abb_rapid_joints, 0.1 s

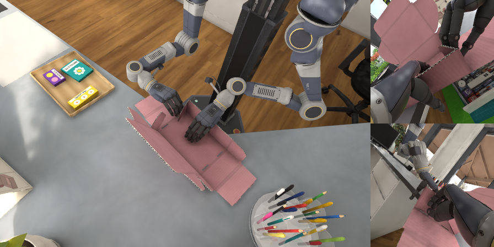R joints 6 8 -1 79 80 -98 -94, 376 -15 785, -4 69 -72, -4 72 69, 4, tips 15 37 124, 21 56 126, 4 56 125, -13 57 122, -28 59 109. L joints -87 -31 32 116 149 62 -113, 375 92 750, 27 -2 -96, -96 7 -27, 96, tips 15 12 123, 21 -106 124, 4 -106 125, -12 -106 121, -28 -103 103. Torso joints 531. Base. Camera 808 282 1554, -45 -26 -86, -65 75 11
T_ROB_R: MoveAbsJ [5.7,8.4,-0.7,78.8,80.3,-97.6,-94.2], vmax, fine, tool0;
T_ROB_R: g_MoveTo 3.7;
T_ROB_R: Set_thumb [15.0,37.2,124.1];
T_ROB_R: Set_index [20.8,56.3,125.5];
T_ROB_R: Set_middle [4.3,55.5,124.8];
T_ROB_R: Set_ring [-12.5,56.6,122.0];
T_ROB_R: Set_little [-27.8,58.9,109.3];
T_ROB_L: MoveAbsJ [-86.5,-30.8,31.7,116.3,148.8,62.1,-113.4], vmax, fine, tool0;
T_ROB_L: g_MoveTo 96.0;
T_ROB_L: Set_thumb [15.1,12.2,123.0];
T_ROB_L: Set_index [21.3,-106.4,123.7];
T_ROB_L: Set_middle [3.9,-106.2,125.2];
T_ROB_L: Set_ring [-12.1,-106.4,121.3];
T_ROB_L: Set_little [-28.1,-103.2,102.9];
Set_torso [531.2];
Set_base [0.0,0.0,0.0];

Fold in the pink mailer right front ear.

T_ROB_R: MoveAbsJ [3.6,10.4,-2.4,77.1,80.2,-97.4,-93.8], vmax, fine, tool0;
T_ROB_R: g_MoveTo 4.2;
T_ROB_R: Set_thumb [14.6,36.9,123.9];
T_ROB_R: Set_index [20.8,56.2,125.6];
T_ROB_R: Set_middle [3.3,56.5,125.8];
T_ROB_R: Set_ring [-12.8,57.1,121.6];
T_ROB_R: Set_little [-28.0,59.8,109.3];
T_ROB_L: MoveAbsJ [-86.9,-30.3,33.3,115.3,152.6,61.9,-115.8], vmax, fine, tool0;
T_ROB_L: g_MoveTo 88.8;
T_ROB_L: Set_thumb [15.5,11.4,122.9];
T_ROB_L: Set_index [21.2,-106.4,123.7];
T_ROB_L: Set_middle [5.3,-94.7,127.2];
T_ROB_L: Set_ring [-12.3,-106.1,121.5];
T_ROB_L: Set_little [-28.1,-104.2,102.5];
Set_base [-0.1,0.1,0.0];
